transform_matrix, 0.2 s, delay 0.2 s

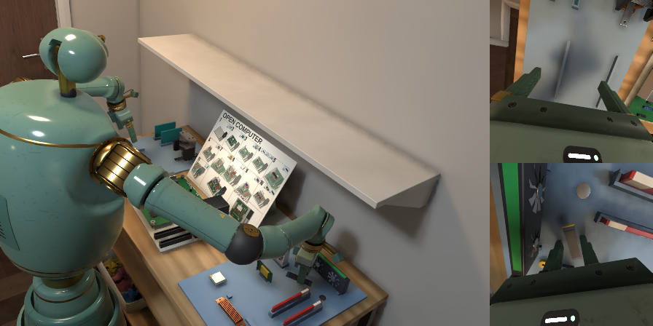R 457 -559 28, 0 0 -100, -96 -27 0, 32. L 468 319 123, 25 -4 -97, -17 -98 0, 110. Base. Camera -404 -942 964, 68 51 -53, 66 -75 11
right matrix: 0.270 -0.963 0.001 0.457 -0.963 -0.270 0.000 -0.559 0.000 -0.001 -1.000 0.028; gripper: 0.032
left matrix: 0.952 -0.174 0.250 0.468 -0.168 -0.985 -0.045 0.319 0.254 0.000 -0.967 0.123; gripper: 0.110
base: 0.000 0.000 0.000

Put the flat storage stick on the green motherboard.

right matrix: 0.270 -0.963 0.001 0.457 -0.963 -0.270 0.000 -0.560 0.001 -0.001 -1.000 0.024
left matrix: 0.952 -0.174 0.250 0.468 -0.168 -0.985 -0.045 0.319 0.254 0.001 -0.967 0.123
